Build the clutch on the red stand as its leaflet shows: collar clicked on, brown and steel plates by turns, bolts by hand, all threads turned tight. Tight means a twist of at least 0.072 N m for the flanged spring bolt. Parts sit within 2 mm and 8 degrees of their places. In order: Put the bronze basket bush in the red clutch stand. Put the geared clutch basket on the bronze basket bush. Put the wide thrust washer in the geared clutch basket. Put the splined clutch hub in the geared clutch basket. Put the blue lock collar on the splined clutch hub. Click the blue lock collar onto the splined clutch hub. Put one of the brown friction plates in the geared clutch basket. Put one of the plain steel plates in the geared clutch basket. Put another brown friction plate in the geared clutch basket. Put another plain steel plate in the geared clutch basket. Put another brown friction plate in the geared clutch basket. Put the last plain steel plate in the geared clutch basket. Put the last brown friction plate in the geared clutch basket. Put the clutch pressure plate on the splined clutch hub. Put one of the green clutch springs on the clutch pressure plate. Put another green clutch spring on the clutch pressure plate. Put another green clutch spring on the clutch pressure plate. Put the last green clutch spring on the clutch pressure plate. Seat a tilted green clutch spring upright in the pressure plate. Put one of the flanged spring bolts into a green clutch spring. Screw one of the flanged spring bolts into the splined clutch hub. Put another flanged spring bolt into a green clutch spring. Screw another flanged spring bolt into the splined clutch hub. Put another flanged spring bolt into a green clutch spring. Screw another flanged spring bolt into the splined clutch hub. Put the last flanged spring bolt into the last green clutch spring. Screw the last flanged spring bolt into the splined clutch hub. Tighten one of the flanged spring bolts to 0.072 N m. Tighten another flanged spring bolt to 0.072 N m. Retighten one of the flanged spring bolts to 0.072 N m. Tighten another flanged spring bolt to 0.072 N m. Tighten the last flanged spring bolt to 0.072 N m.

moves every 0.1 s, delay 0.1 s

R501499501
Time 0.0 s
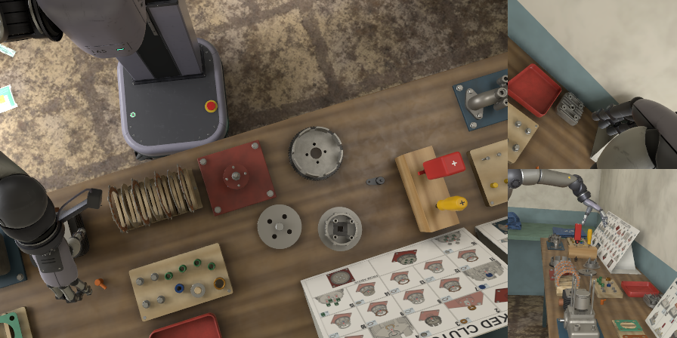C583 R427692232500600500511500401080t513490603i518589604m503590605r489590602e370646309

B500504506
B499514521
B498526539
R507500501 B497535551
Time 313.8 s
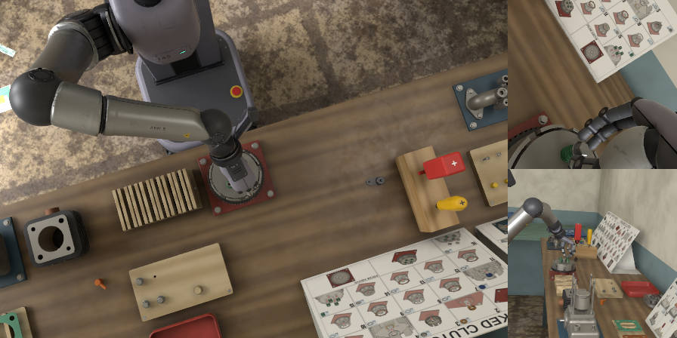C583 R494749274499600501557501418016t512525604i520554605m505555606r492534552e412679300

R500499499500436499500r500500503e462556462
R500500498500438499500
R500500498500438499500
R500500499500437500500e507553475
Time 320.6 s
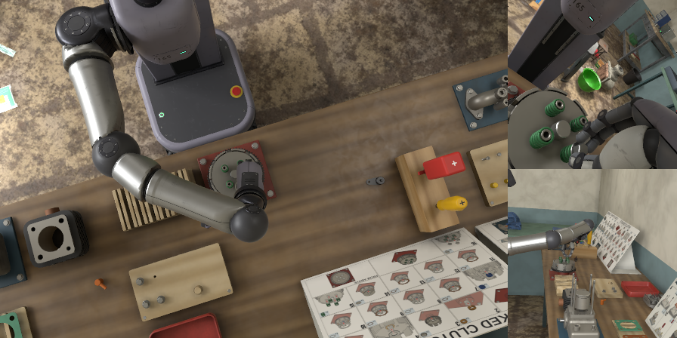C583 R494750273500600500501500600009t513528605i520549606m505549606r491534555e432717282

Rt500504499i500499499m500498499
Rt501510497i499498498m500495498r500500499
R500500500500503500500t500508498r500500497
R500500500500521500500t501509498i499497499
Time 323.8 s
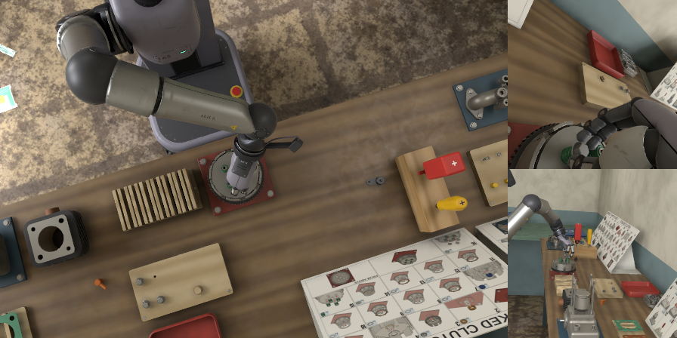C583 R494750273500600501469501405015t513525605i520551605m505555605r491536547e434677308

R500499502500430500500t500500499i500502500r500499503e438507475
R500499501500430499500t500500501r500499504
R500500501500431499500t500500501r500499504
R500500500500433499500m501500500r500499505e449539466
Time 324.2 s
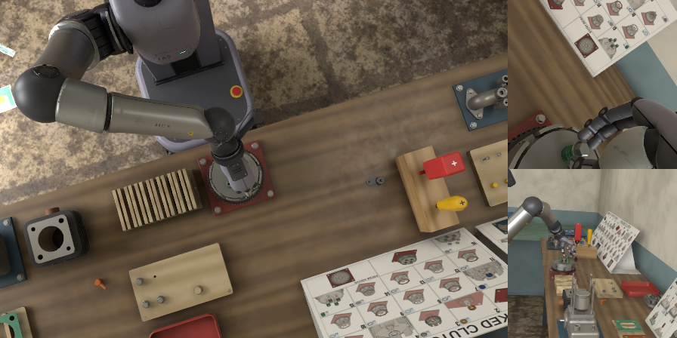C583 R494750274499600501551501414016t513524604i520553605m505554606r492535550e414678301

R500499499499436499500i500501501r500499504e459551463
R501499498500438499500r500499504
R500500498500438499500i500501500e485560467
R500500499500437500500
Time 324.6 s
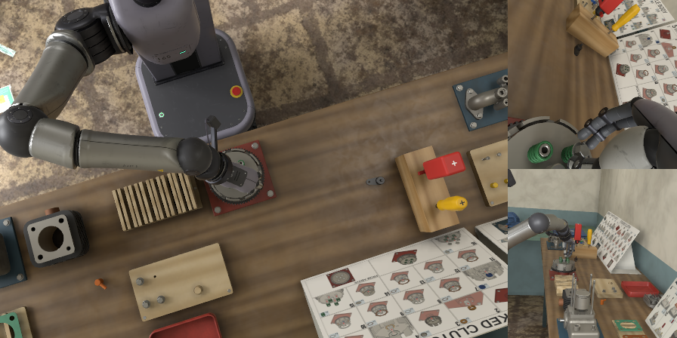C583 R494750274499600500596501473017t513524605i520554606m506554605r492534555e399693289

R500500500500435500500
R501500500500432499500e531542482
R501500501500430499500
R501500501500429499500
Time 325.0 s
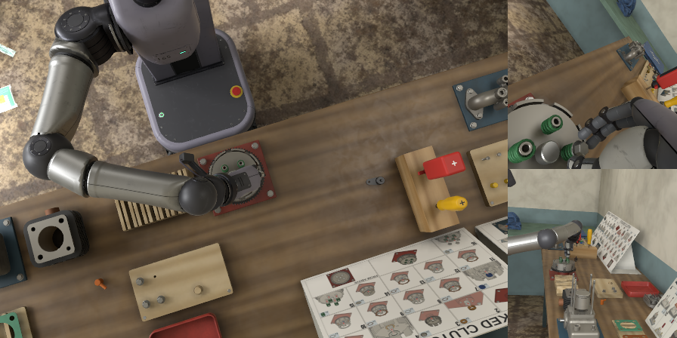C583 R494750273499600500588501548017t513524605i520554605m506554605r492534555e403710280

R501499502500429500500e564515500
R501500502500430500500t500503500i500499500m500498500
R501500502500444500500t500506500i500496500m500494500
R501499502500464501500
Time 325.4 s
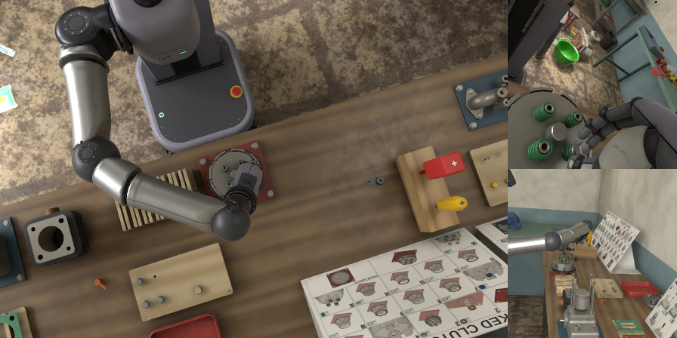C583 R494750273501600500524500597015t513525605i520554605m506554606r492534555e423717279

R500499501499482501500t500506500i500495500m500494500
R500499501499493501500t500500499i500495500m500499499
R500500501i500495500
Ri499495500
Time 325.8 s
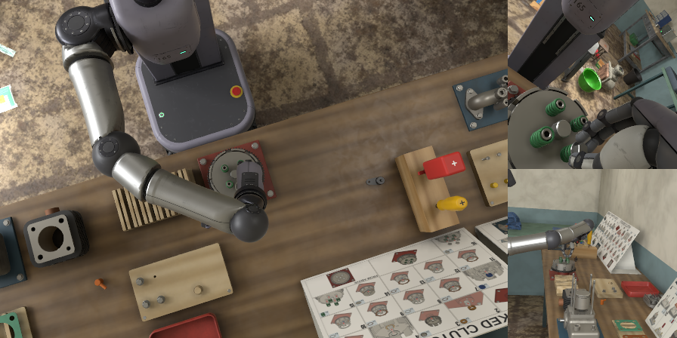C583 R494750273500600500501500600009t513528605i521549605m506549606r492534555e432716282

Rt500507498i499499499m500496499
Rt500511498i499498499m499495499r500500498
Rt501512497i499498498m499494498
Rt501512497i499497499r500500497
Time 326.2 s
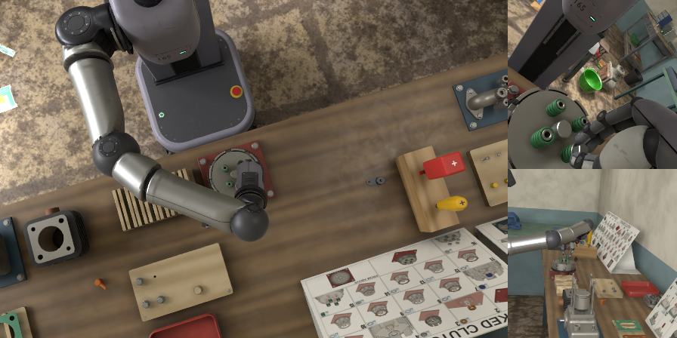C583 R494750273500600500501500600007t513529604i520547605m505550606r492534555e432716282

R500500501500507500500t501512496i499496498m500493497
R500500501500528500500t501513496r500500498
R500500500500550500500t501514495i499495498m500492496r500500498
R499500500500564500500t501515495r500500498
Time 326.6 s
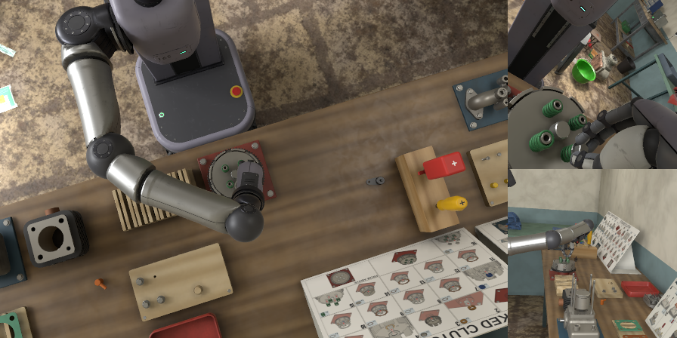C583 R494750273500600500518501598006t513530605i520547605m505550606r492534552e429716281

R499500501500569500500m499491496r500500498
R500500501500570499500r500500498e439482504
R500500501501570499500r500501498
R500500501501569499500i499494498r500501498
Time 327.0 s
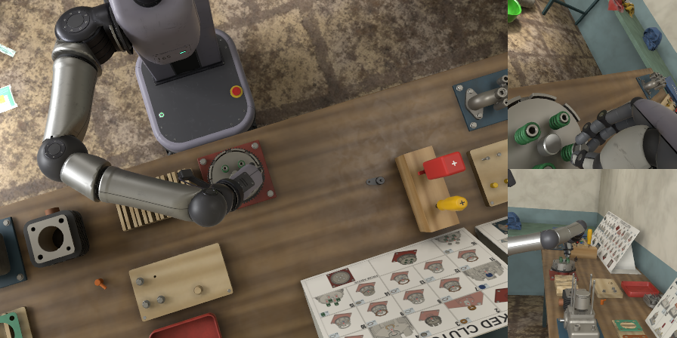C583 R494750273499600499584502555005t513531604i520547605m505550606r492534550e409711279

R500500502501568499500e476451524
R501500502500565499500
R500500502500563499500r500501499
R500500501500562499500
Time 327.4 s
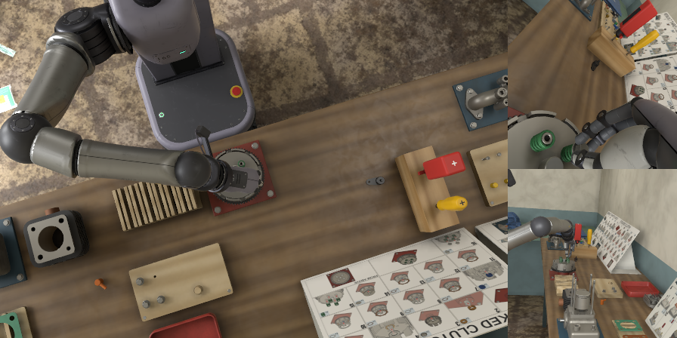C583 R494750273499600500598501478005t513531604i520547605m504550606r492535548e399697286

R500500501500563499500
R500500500499566500500
R500500500499568500500
R500500500499570501500e563481542
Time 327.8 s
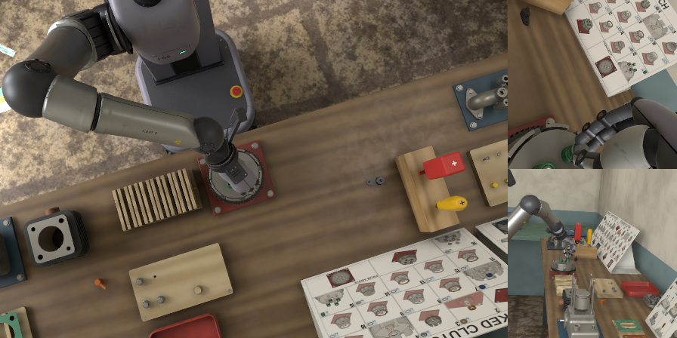C583 R494750273500600502556501417005t513531604i520547605m504550606r492536547e410676302

R499501500499571501500
R500501500499571501500e561507523
R500501501499571500500e555517508
R500501501499571500500e546528491
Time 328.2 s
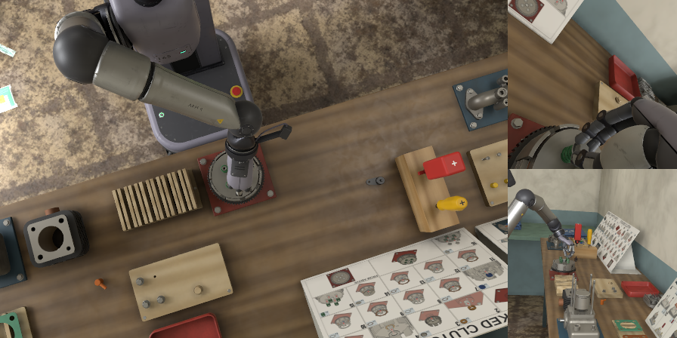C583 R494750273500600501476501403005t513531604i520547605m504550606r492536547e431672315

R500501501500570500500t501513495r500501499e538536478
R500501501500556501500t500506498i499498499m500496498r500501500e526534476
R500501501500533501500t501500500i500501500m499500500r500499500
Rt501499500i500502500m500502500r500499501
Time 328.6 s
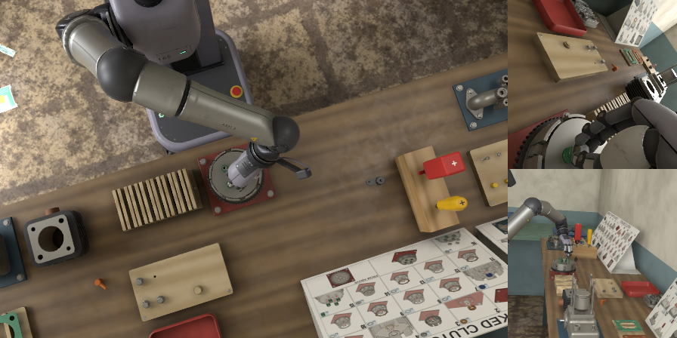C583 R494750273501600500416500445006t511530604i520546605m504550606r492536547e445682311

R499500502t502498500i500504500m500503500
Rt501496500i500505500m500505500
Rt501494500i500507500m500505500r500499502
Rt500494500i500506501m501503500r500499504
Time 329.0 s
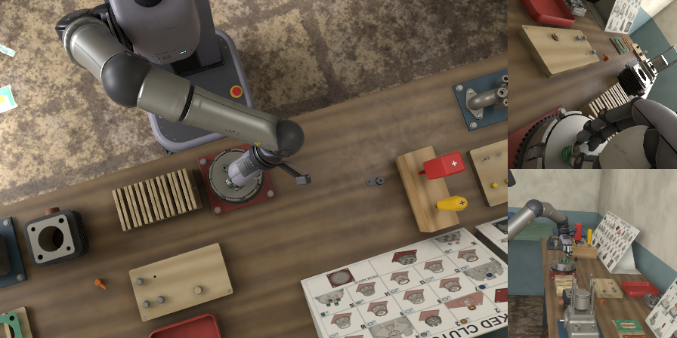C583 R494750273500600500413500451013t513527605i520551605m504554605r492535548e446684309

Rt500496500r500499505
Rt500499500i500501500r500499505
Rr500500504
R500492500
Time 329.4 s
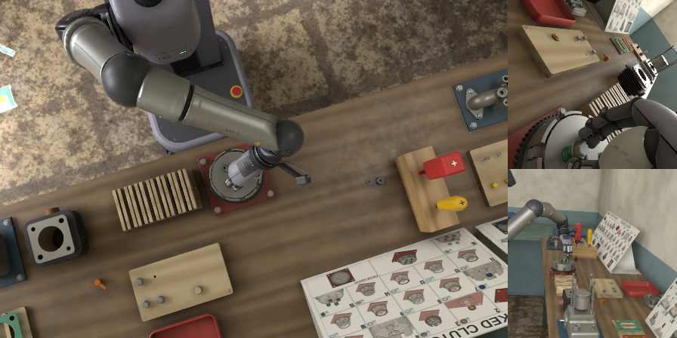C583 R494750273500600500413500451020t513522605i520556605m505556606r492534553e446684309

R500481500
R500478500500488500500r500500501
R500484501500469500500e477483502
R500493501500452500500e465480499
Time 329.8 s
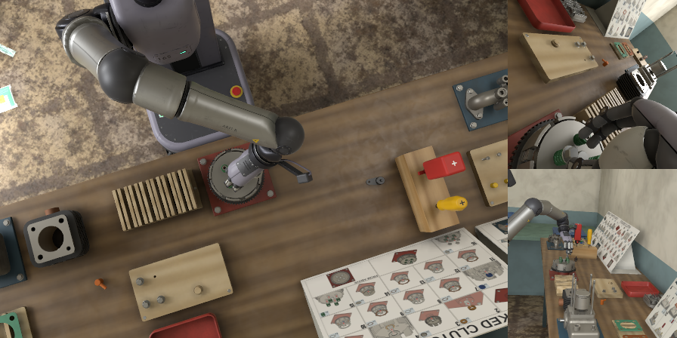C583 R494745273500600500417500444020t513523605i520555605m505556606r492534555e445682310

R500497501500443500500e457481496
R500499501500440500500
R500499501500439500500e450489489
R500499502500440500500
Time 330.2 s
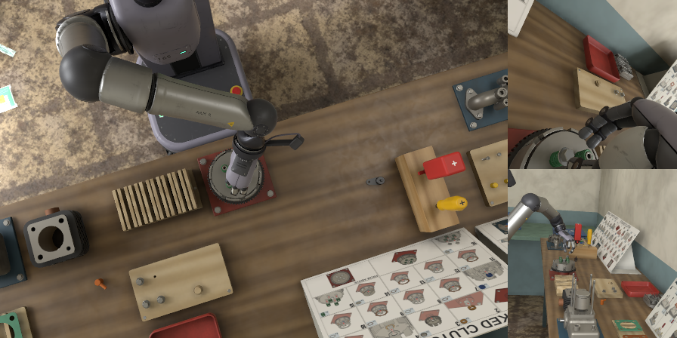C583 R494744273500600500469500405020t513523605i520555605m505556606r492534555e432676309

R500499501500440500500e446505479
R500499501500440500500
R500500501500440500500
R500500500499453500500e460522476
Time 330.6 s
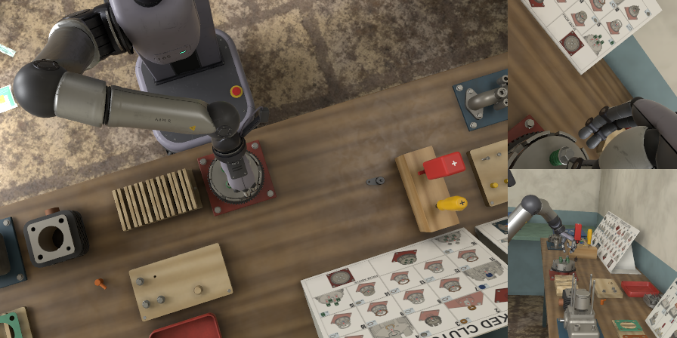C583 R494744273500600501539501408020t513523605i520555605m505556606r492534555e414676303

R500499500499472499500
hold
hold
hold
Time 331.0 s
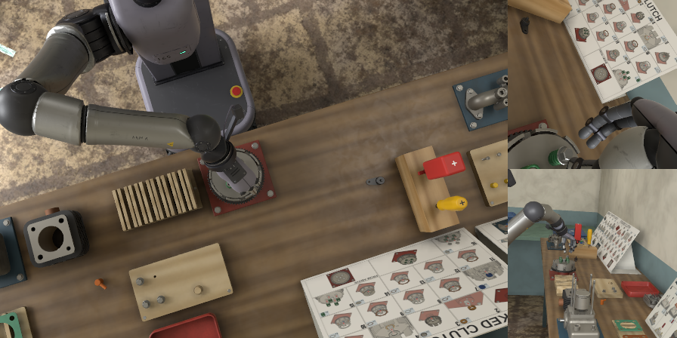C583 R494744273500600500568500426020t513523605i520555605m505556606r492534555e404682296

hold
R485504486500500501500
R470509473500499501500
R457512462500498500500
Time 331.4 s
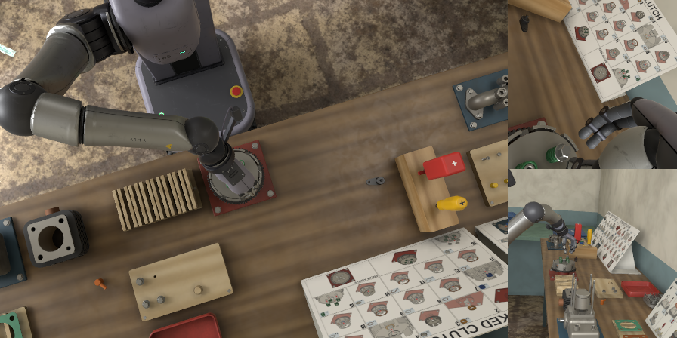C583 R492744271500600500568500426020t513523605i520555605m505556606r492534555e403682296

R454513459e459523493
R454513459500498500500e460525494
R455513459e464525496
R455512459500498501500e467524498
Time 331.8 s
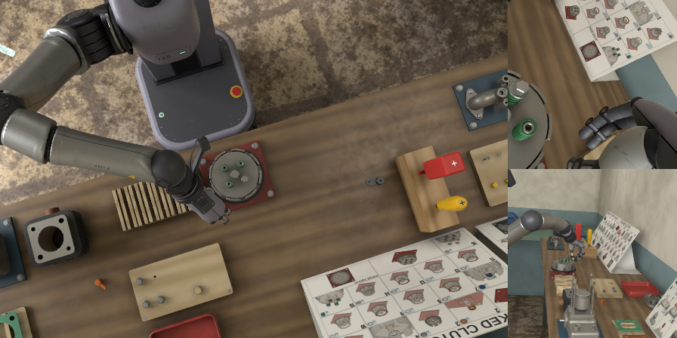C583 R476749257500600500569500428020t513523605i520555605m505556606r492534555e390690293

R454512459e470524499
R454511459500498500500
R454511459
R454511459499498500500
